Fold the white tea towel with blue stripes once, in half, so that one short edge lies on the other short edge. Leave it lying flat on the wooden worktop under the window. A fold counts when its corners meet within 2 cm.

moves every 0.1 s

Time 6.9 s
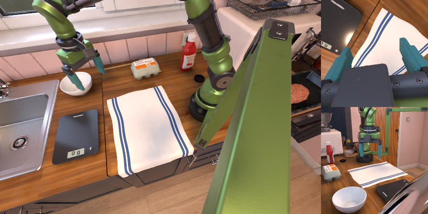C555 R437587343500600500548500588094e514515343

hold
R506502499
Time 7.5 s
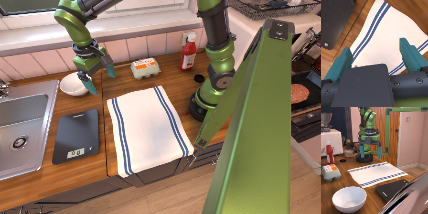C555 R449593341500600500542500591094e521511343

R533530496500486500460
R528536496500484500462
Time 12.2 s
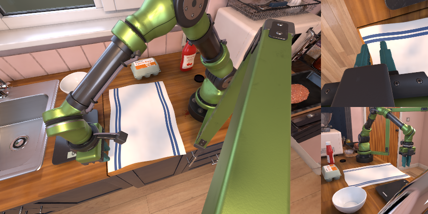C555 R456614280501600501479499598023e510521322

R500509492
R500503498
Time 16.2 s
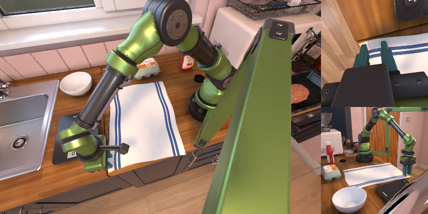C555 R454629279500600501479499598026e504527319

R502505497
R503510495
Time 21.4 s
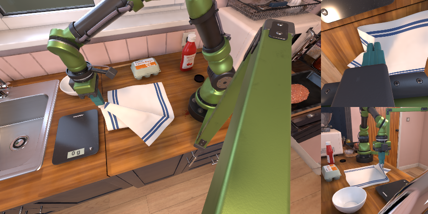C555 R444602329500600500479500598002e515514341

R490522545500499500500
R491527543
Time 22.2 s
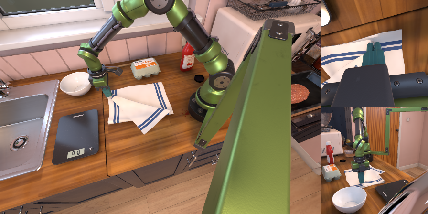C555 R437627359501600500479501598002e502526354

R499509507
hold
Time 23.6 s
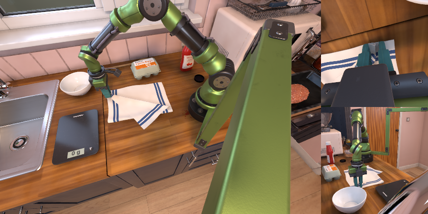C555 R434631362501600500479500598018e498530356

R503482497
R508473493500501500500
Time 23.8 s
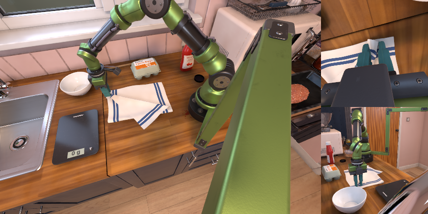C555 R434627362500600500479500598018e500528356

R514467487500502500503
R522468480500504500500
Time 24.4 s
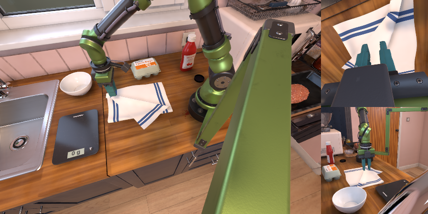C555 R451610347499600501489499599022e518513348

R536493467500507499500
R536497467500507499500
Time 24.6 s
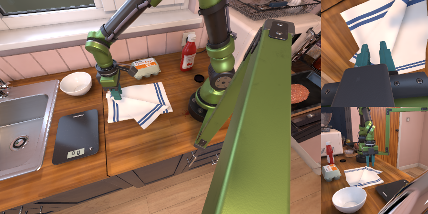C555 R459609339500600501494499600022e524509345

R536500468500507499503
R536503468500507500500
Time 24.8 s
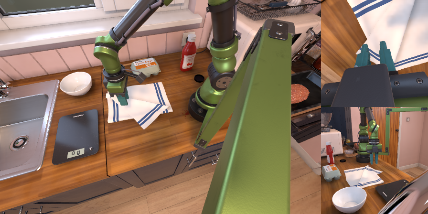C555 R467609332500600501500499600022e530507342

R535506468499505500500
R532509470499503499500
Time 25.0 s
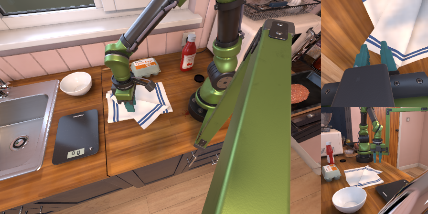C555 R475610325500600501504499600025e535505341

R529512474500502499500
R520514482
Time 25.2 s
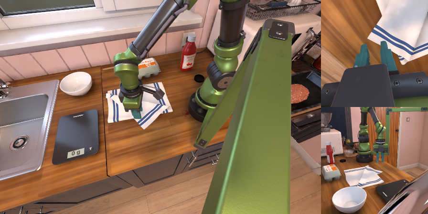C555 R481612319500600501506499600025e537505339

R511513489
R505508495
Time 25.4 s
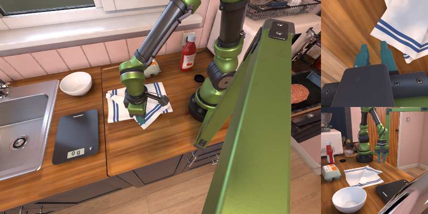C555 R484615317500600501506499600025e536505339

hold
hold
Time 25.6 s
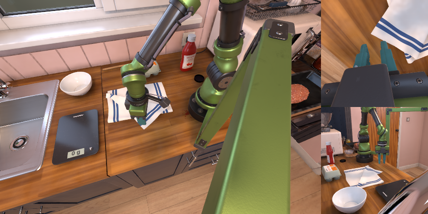C555 R484616316500600501506499600025e536505338

hold
R499509504
R498520507499498500500
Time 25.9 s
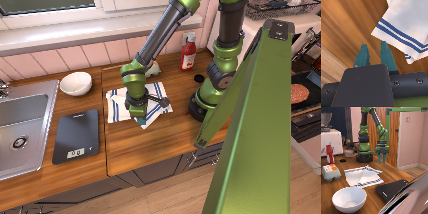C555 R484618317500600501506499600025e535505338

R497530508499497501500
R497534507500497501500
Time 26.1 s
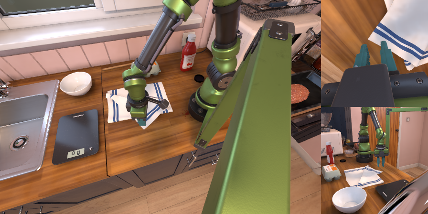C555 R483624319500600500503500600025e530507338

R499530505500498500500
R499521502
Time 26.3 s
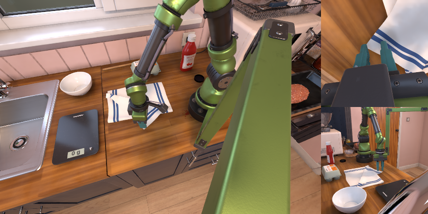C555 R483631320500600500502500600025e524510338

R499510501
R500503500
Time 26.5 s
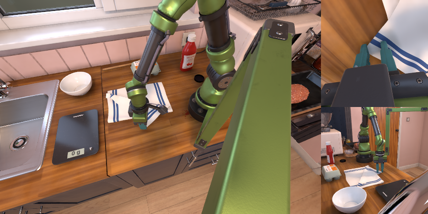C555 R483633320500600500502500600025e521511337

hold
R500501500
hold
R500502500
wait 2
R500503500500499500496
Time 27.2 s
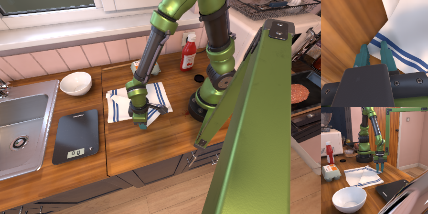C555 R483634320500600500502500600025e521511337

hold
R500502500500500500500
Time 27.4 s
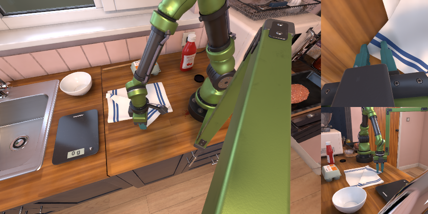C555 R483634320500600500501500600025e521511337

hold
hold
R500503500
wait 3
R500502500
hold
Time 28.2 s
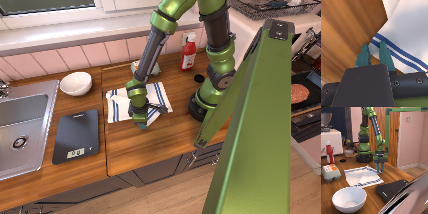C555 R483634320500600500501500600021e521511337

hold
R500503500
hold
hold
R500502500
hold
hold
hold
R500503500
hold
hold
R501502500
hold
hold
R500503500
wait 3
R500502500
hold
hold
R500503500
hold
hold
R500502500
hold
hold
R501503500
hold
hold
R500502500
hold
R500503500
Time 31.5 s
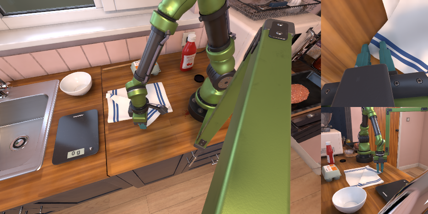C555 R483634320500600500501500600021e521511337

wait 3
R500502500
hold
hold
R500503500500500500495
R501503501
R500503502500500500490
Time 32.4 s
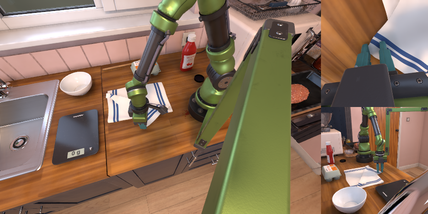C555 R483634320500600500501500600017e521511337

R501502503
R501502503500500500497
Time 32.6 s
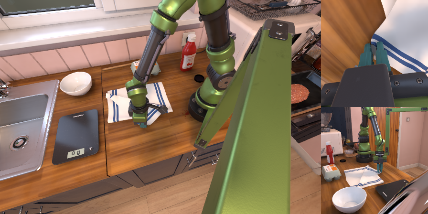C555 R483634321500600500501500600011e522511338

R501503503
R500503503500500500495
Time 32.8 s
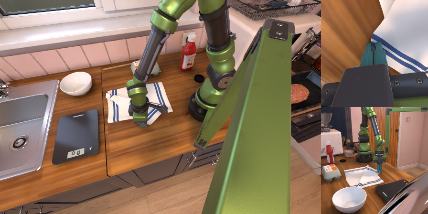C555 R483634321500600499501501600007e522511338

R501503503
R501503503
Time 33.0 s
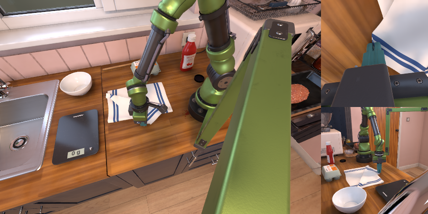C555 R483634322499600499501501600003e522510338

hold
hold
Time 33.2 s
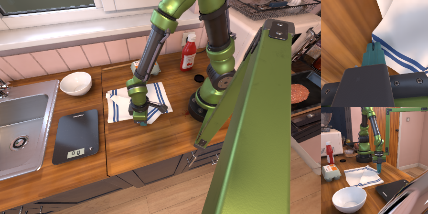C555 R483634322499600499501501600003e522510338

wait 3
R501493504
R502484508
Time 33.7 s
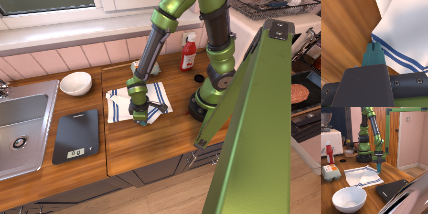C555 R483632323500600500501500600003e523510339

R503472512500501500500
R504464516500502500500
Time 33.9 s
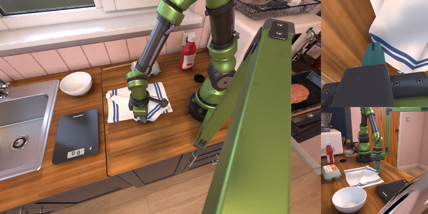C555 R483627325499600500502500600003e529507341

R505460521500506499500
R507460526501509499500
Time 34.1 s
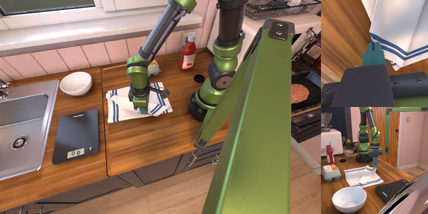C555 R485618330500600499506501600003e538504342

R508465532501513500500
R509472538500516499500
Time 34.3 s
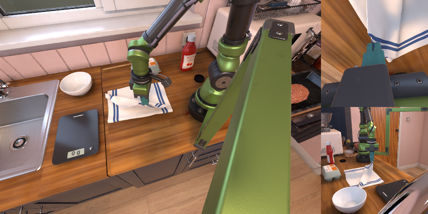C555 R486610337499600500515500599003e546503342

R509483542500517499500
R509494544501517500500
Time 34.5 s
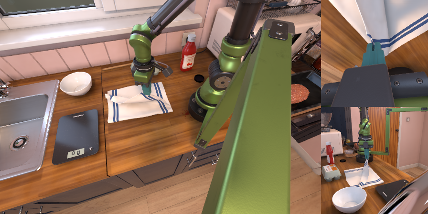C555 R488605346500600500527500596003e551502343

R511507545501517500500
R510517544500516499500
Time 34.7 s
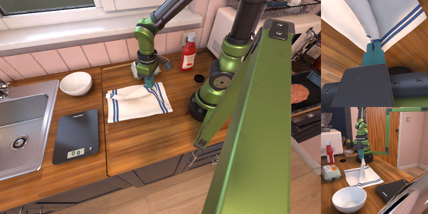C555 R491607356500600500539500592003e552502344

R509526541500513499500
R509532537501510500500
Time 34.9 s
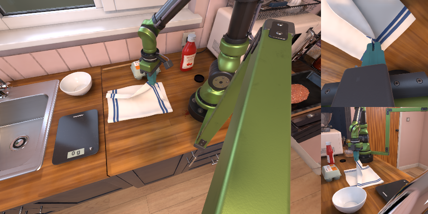C555 R493612365501600499549500587003e547503346

R508533531501507500500
R506532526
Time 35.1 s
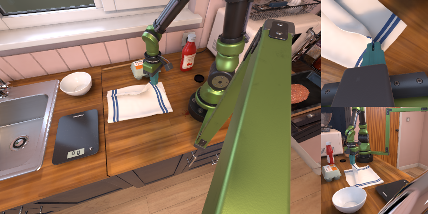C555 R495620372501600500554500584003e541504349

R504526520
R503518513
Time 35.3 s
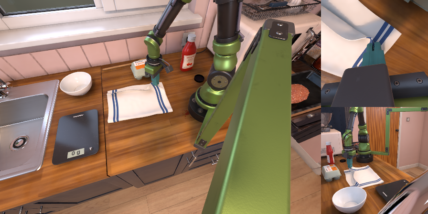C555 R496626376501600500554500584003e535506353

R502509506
hold
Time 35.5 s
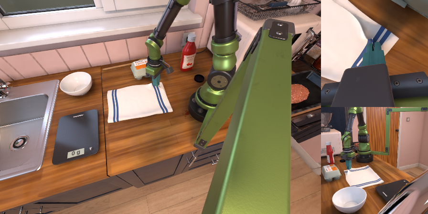C555 R496628378501600500554500584003e533507354

hold
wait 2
R499500500
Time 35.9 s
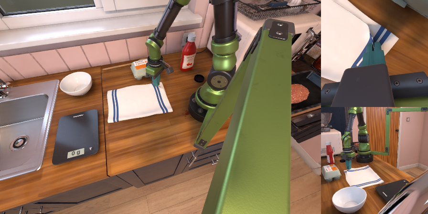C555 R496628378501600500554499584003e533507354

hold
hold
R502503505500501501500
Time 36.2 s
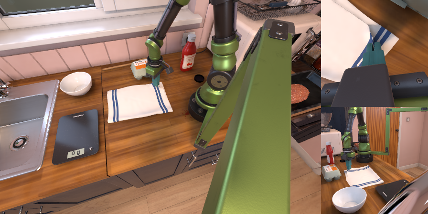C555 R496628378501600500554499584003e533507354

R504506509
R505508510
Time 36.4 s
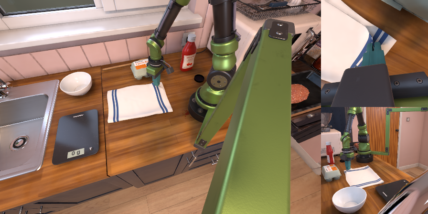C555 R497629380500600500554500584003e532507356

R503507509500500500536
R502504506
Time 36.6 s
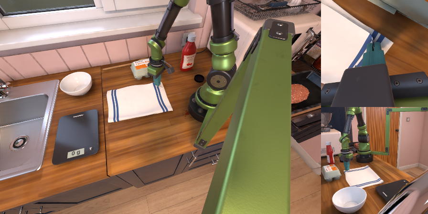C555 R497631382500600500554500584003e531508357

hold
hold
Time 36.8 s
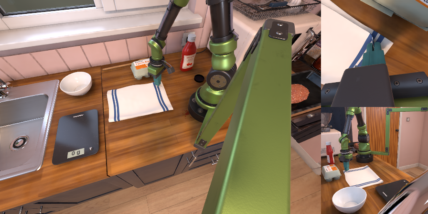C555 R498631382500600500554500584003e531508358

hold
hold
hold
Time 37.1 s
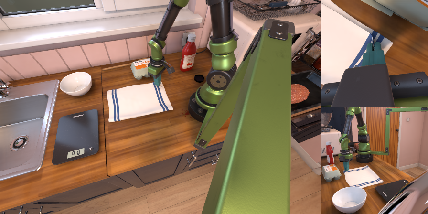C555 R498631382500600500554500584006e531508358

hold
hold
